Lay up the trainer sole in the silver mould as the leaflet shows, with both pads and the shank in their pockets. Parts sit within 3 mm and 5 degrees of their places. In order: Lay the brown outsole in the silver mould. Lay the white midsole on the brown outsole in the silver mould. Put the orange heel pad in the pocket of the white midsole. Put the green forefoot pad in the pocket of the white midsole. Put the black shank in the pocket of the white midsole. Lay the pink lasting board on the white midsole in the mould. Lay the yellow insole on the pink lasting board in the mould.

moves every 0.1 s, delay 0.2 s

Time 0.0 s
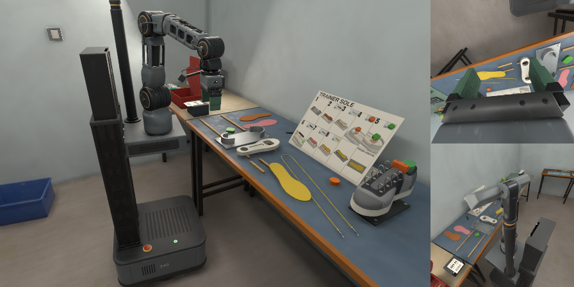C528 R494578470500600500470500595094e435512529

hold
R500497500
R500490500e500491500
R500482500e500482500
R500477500e500477500
R500476500e500478500
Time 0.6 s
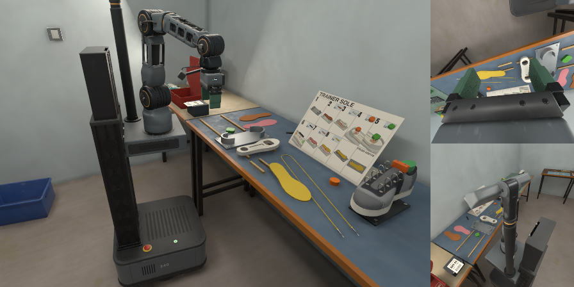C528 R494575471500600500470500595094e435511530

R500478500e500479500
R500485500e501480499
hold
hold
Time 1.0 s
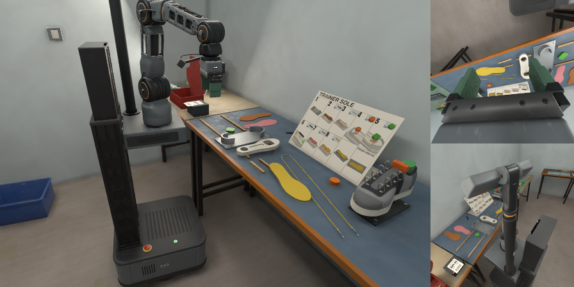C528 R494565470500600500470500595094e435502530

hold
hold
hold
hold
B498500495
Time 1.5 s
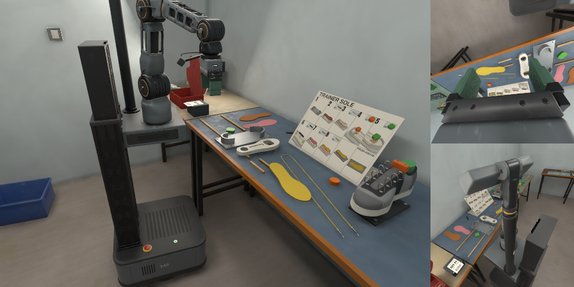C528 R494565470500600500470500595094e435499529

B496500486
B493500476
B490500467
B486500459
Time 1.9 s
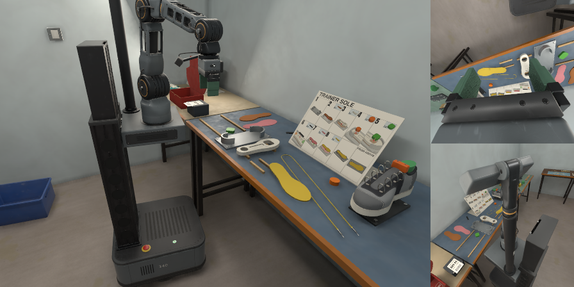C528 R491565468500600500472500596094e434499529

R499499499 B484501450
B482501443
B480501437
B477501432
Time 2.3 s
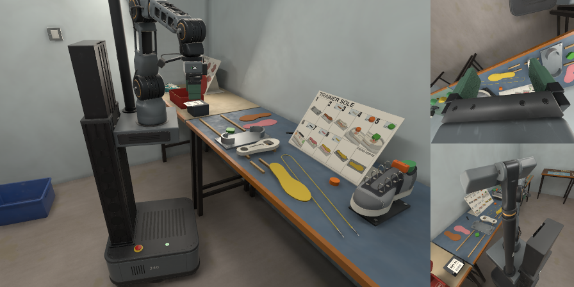C528 R477564457500600500485500599094e429499525

R499500500 B476502425
B475502421
B474502420
B473502419
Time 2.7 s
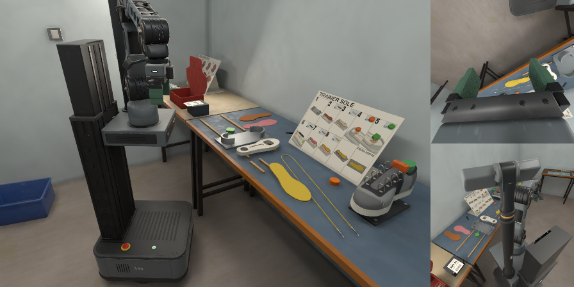C528 R450565444500600500505500600094e418499520

B473502416
R500500500 B473502415
B473502418
B473502420
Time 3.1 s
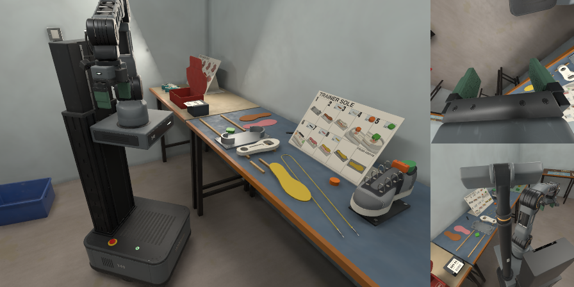C528 R416565435500600500529500596094e404499517

B475502424
B477502428
B478502433
B480502439
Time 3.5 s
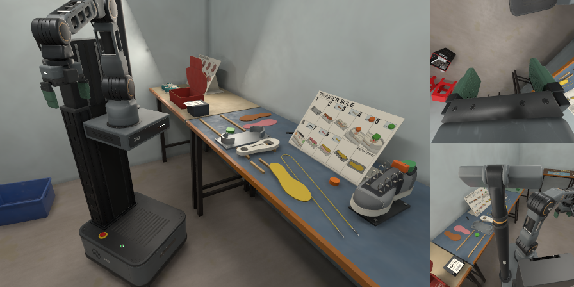C528 R383565435500600500551500586094e390499518

B482501447
B485501455
R501500500 B487501461
B490501469
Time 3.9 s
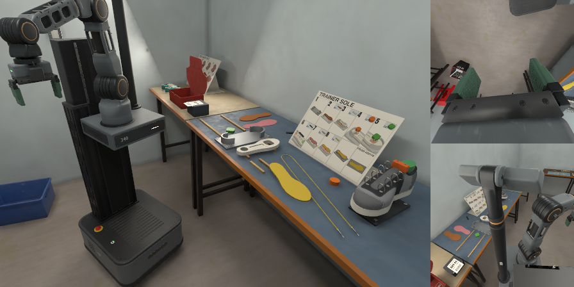C528 R359565441500600500565500576094e379499521

B493501478
R501500500 B496501487
B500501496
R501500499 B505501504
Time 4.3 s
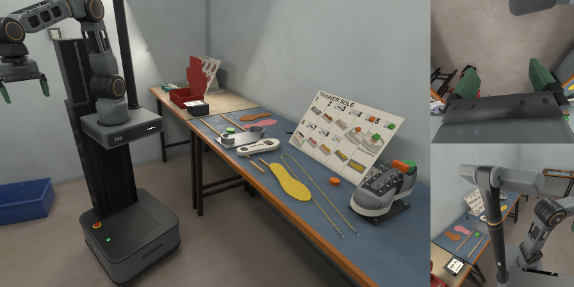C528 R347565445500600500571500570094e374499523

R501500499 B512501511
B520501517
B528501521
B535501526
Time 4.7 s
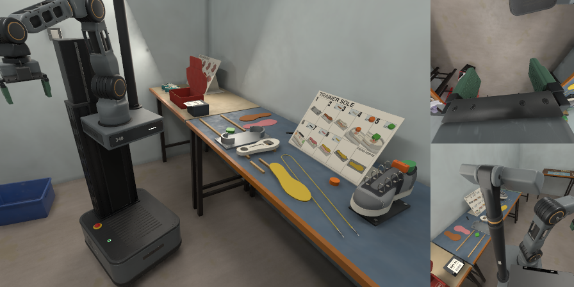C528 R352565442500600500570500572094e376499522

B542501531
R501500500 B548502538
B553502544
R502500500 B558503548
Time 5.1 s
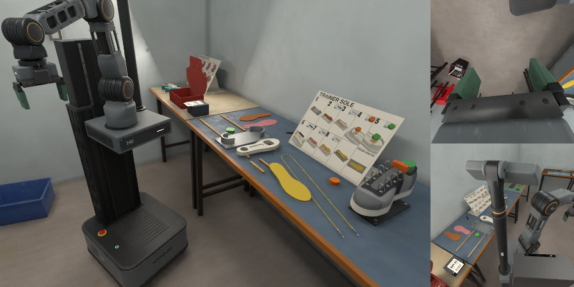C528 R373565430500600500563500578094e388499513

B562503552
B566503556
B568504558
B571504561
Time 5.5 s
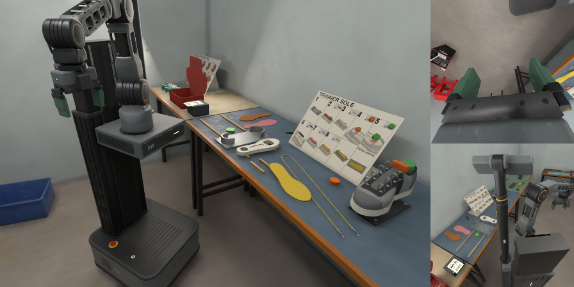C528 R410565416500600500551500586094e411499500

B573504561
B573504561
B572504562
B572505562
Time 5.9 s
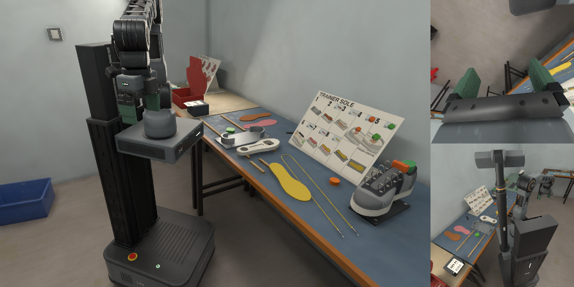C528 R455565406500600500534500594094e440499489

B571504560
B568504557
B563504552
B559503550
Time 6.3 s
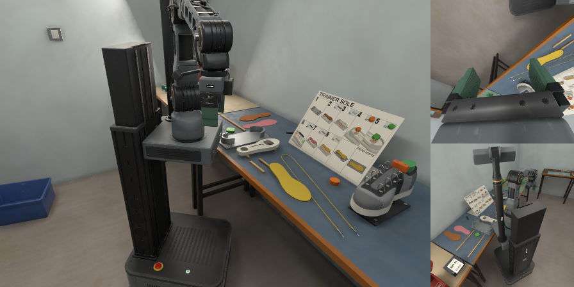C528 R502565404500600500516500599094e473499484

B555503544
B551502541
B544502536
B537502529
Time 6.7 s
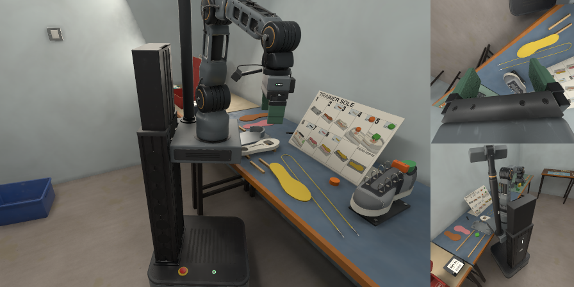C528 R540565410500600500501500600094e500499484

B531501524
B524501516
R499500499 B516501510
B508500505
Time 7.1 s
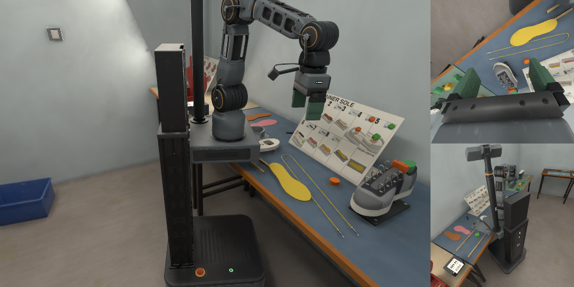C528 R563565416500600500492500600094e518499486

hold
hold
hold
hold
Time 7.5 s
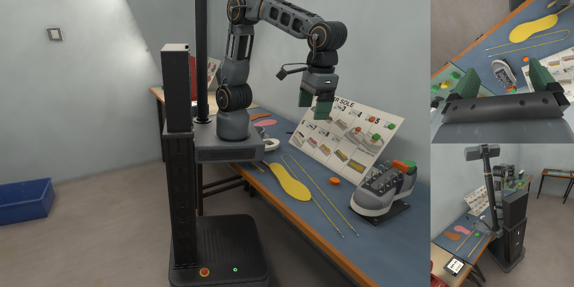C528 R567565417500600500491500600094e522499487

R502502505500497500483 B500500500
R505504512500493500500
R510508523500487500500
R514513533500481500500
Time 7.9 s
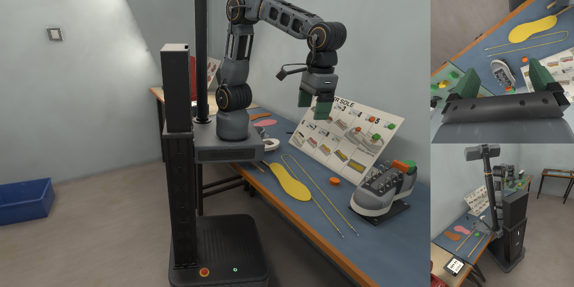C528 R567565418500600500488500599094e522499488

R519518545500474500500
R524522555500469500500
R526524559500467500500
R526524559501466500500
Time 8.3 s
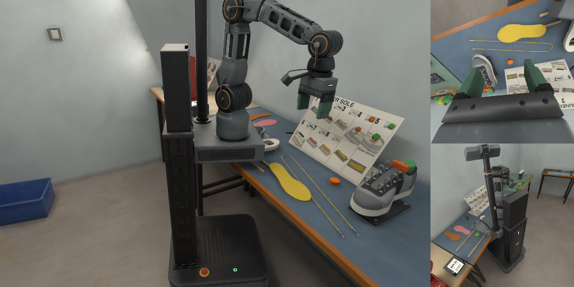C528 R574572434500600499457500590077e519498493

R524524561501464500500
R522524563501464499500
R518525565501464499500
R514525565501463500500
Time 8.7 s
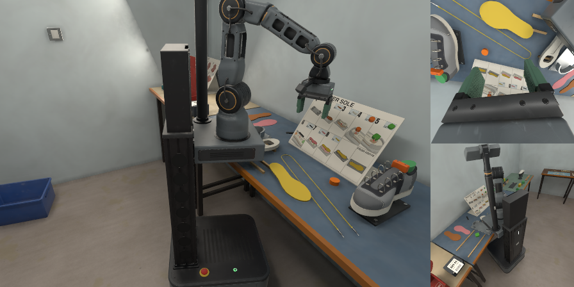C528 R584582460499600499418500558077e516498496

R510526565501462500500
R506527566501462499500
R502527567501462499500
R500527566501462500500
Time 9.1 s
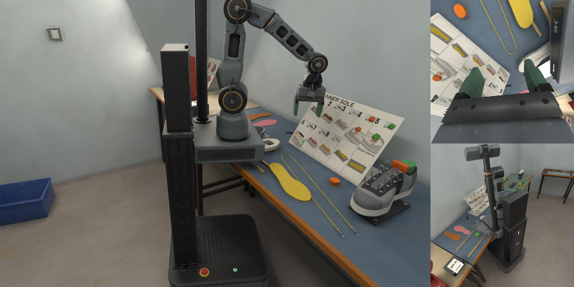C528 R590593488500600499400500507077e518498495

R498526566501463500500
R497525567501464500500
R495523567501466500500
R494522567501469500500
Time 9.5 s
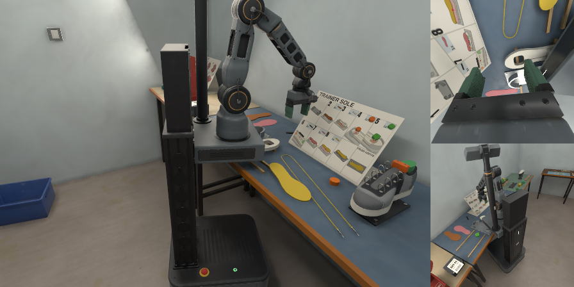C528 R589604516500600499412499453077e526499498

R492520569502471500500
R491518570502473500500
R490518570501475500500
R490518570501477500500
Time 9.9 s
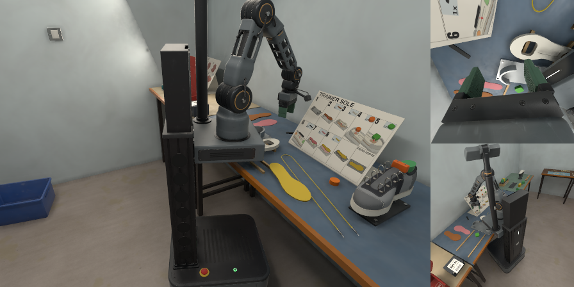C528 R586613544500600499441500419077e537502508

R490517569501478501500
R490516568501479501500
R491516569501479500500
R491515568501479500500
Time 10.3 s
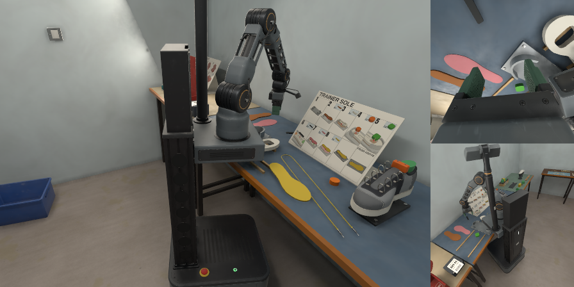C528 R581621574500600499472499404077e543509525

R491515567501479500500
R490515568501479500500
R490516570501479500500
R490516570501479500500
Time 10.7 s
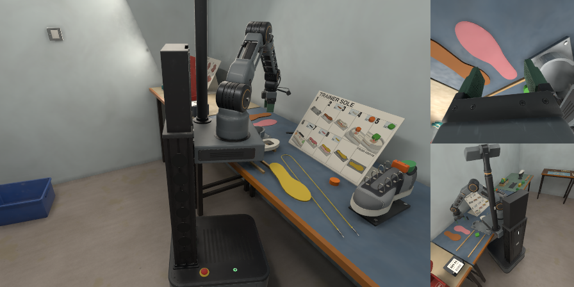C528 R577627602500600499503499400077e545521543

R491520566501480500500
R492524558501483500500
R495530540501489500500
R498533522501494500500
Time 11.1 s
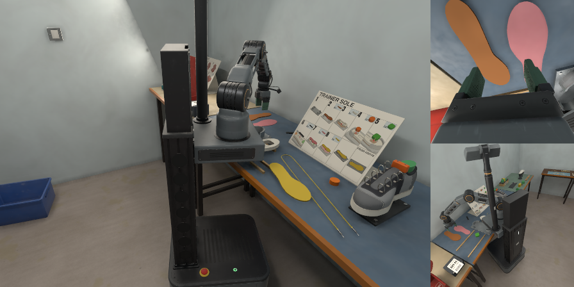C528 R572635630500600499532499405077e544541560

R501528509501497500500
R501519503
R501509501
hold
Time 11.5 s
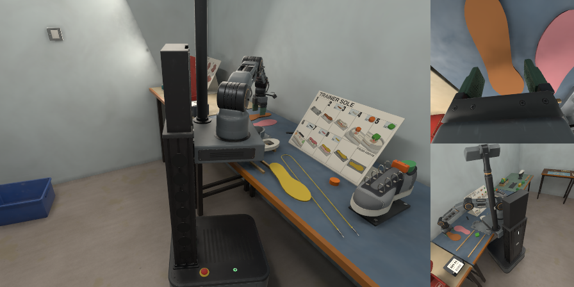C528 R571647639500600499541500409077e544560567

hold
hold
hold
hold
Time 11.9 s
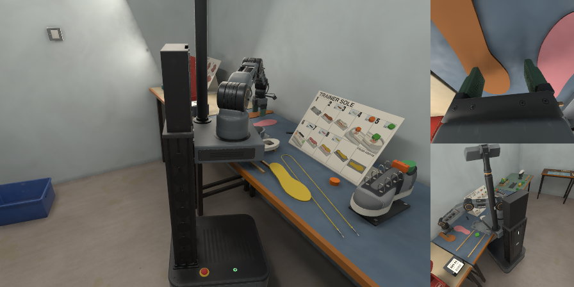C528 R571648639500600500540500408077e544562567

hold
R497498501500499500517
R492497504500498500500
R485497509500497500500
R480499513500495500500
R483501512500495500500
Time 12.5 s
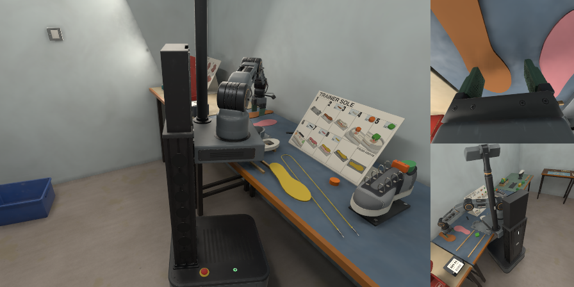C528 R569647640500600500542500409077e543561568

R488501508500497500500
R495500503
R498500501
hold
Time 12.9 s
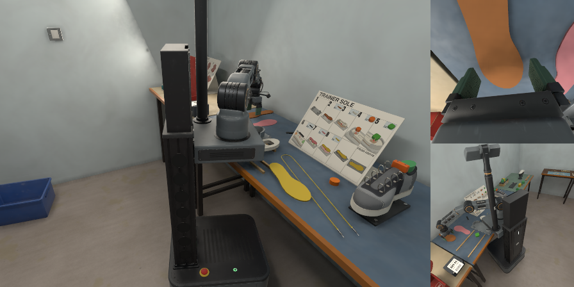C528 R562647645500600500547500412094e540565570

hold
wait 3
R500507500
R501514500
R501514500
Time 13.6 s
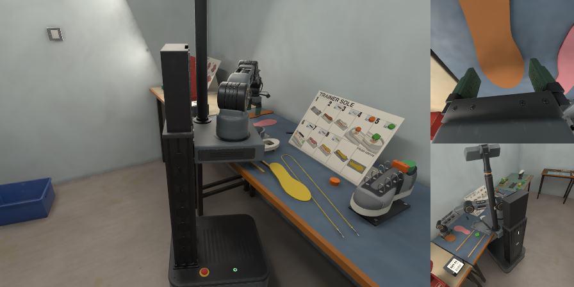C528 R562647645500600500547500412094e539565570

R501509500500500500460
R500505500500500500460
R500503500500500500460
hold
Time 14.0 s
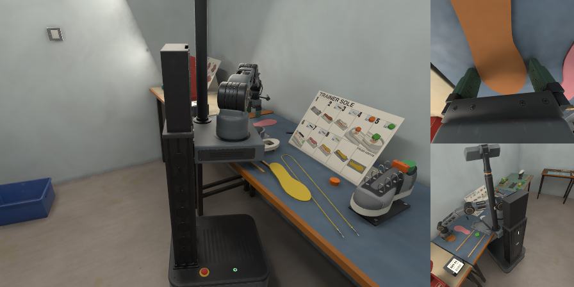C528 R562652645500600500547500412094e540569570

hold
R500500500500500500490
R500500500500500500490
R500500500500500500490
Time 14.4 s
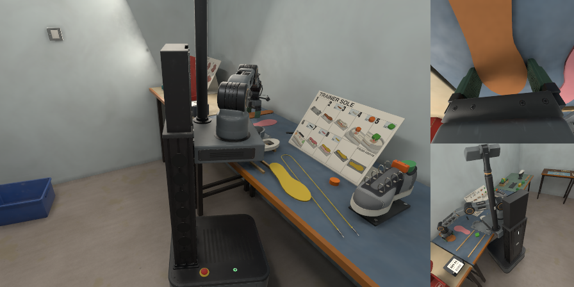C528 R562653645500600500547500412087e540570570

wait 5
R500494500
R499486500
R497472495
R495462489
R492461485
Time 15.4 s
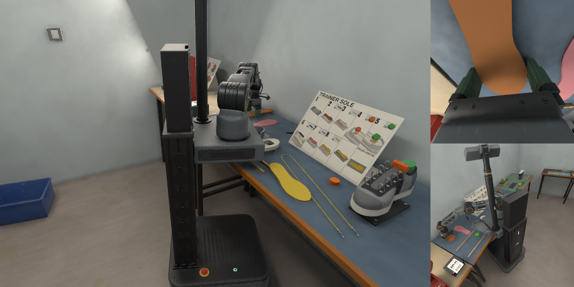C528 R562649645500600500547500412087e540568570

R490467483
R491477486
R495486491
R498494496
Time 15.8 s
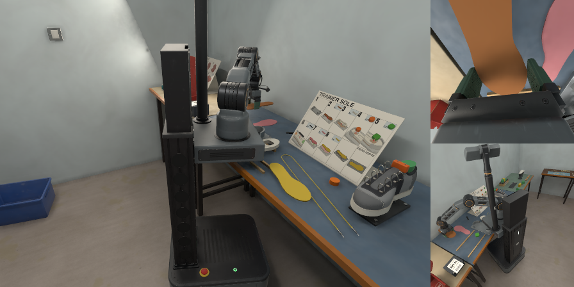C528 R559634638500600500547500412087e538549566

hold
hold
hold
R500493500
R501486499
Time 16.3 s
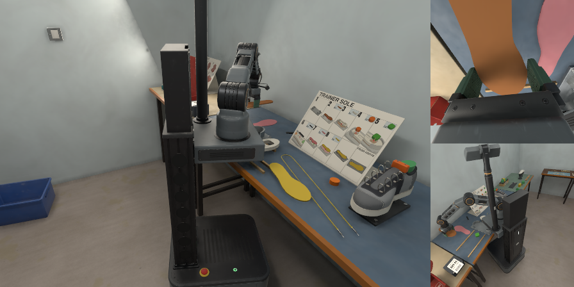C528 R558632637500600500547500412087e537544564

R502482494500505500500
R504482488500511499500
R508484479500519499500
R511486470501527499500
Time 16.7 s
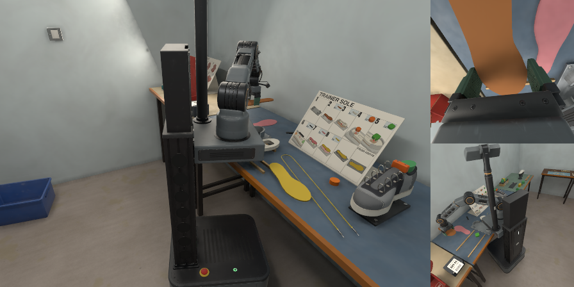C528 R558628636500600500544500410087e537541562

R514490462500534498500
R515492458500537498500
R516493458499538498500
R516492457499539498500
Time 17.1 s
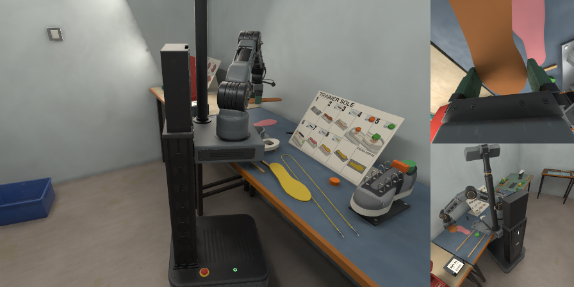C528 R563622624502600501508501400087e538530555

R515492457499538498500
R515492456498538498500
R514492456498538499500
R514492457498539499500
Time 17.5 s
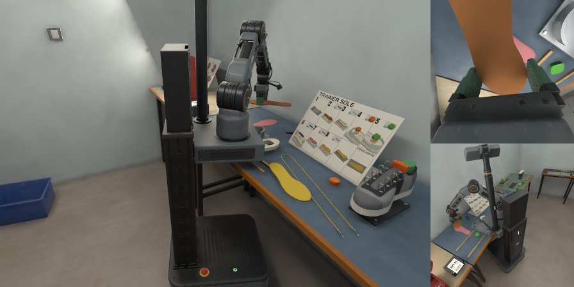C528 R569619606504600499453501412087e539519544

R514492458498539499500
R515492457497539499500
R515492456497538499500
R515492455497538500500
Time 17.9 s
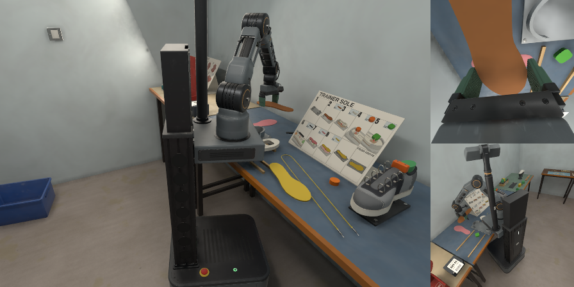C528 R575616588503600494413500451087e540512534

R515492456498538500500
R515491457498539500500
R514492458497539501500
R514492458497538501500
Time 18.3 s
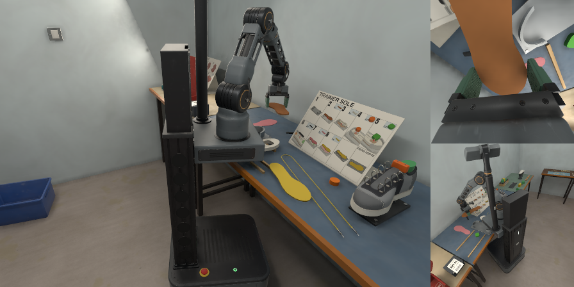C528 R582612569499600490400500506087e541508524

R514492458498538501500
R514492458498538501500
R513492458498538502500
R512492459498537502500
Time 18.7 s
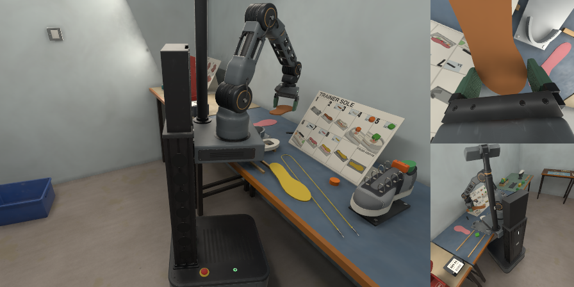C528 R588609551492599490420500560087e541505515

R510493462499535502500
R510493467499531501500
R509494473499526501500
R507496479499520501500
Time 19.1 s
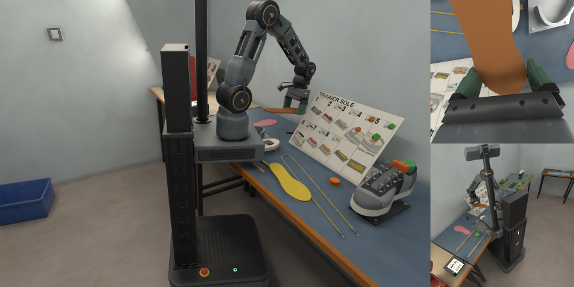C528 R593606534485599495463499593087e541503507

R506497486499513501500
R504497492500508500500
R502498496
hold
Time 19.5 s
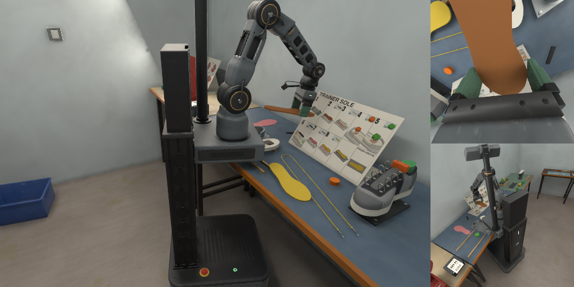C528 R596604524483598499493500600087e541503504

hold
hold
R500500500500500501500 B498500504
B491500515
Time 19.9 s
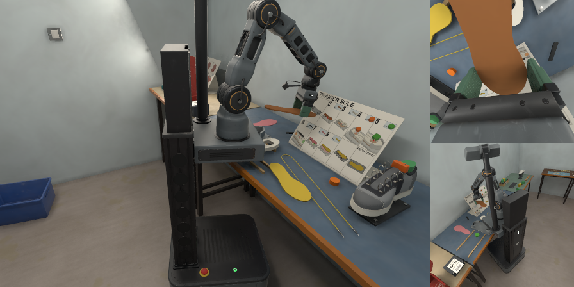C528 R596604523483599500497500600087e541503503

B481499531
R497499501 B471499547
B464498559
B459497567
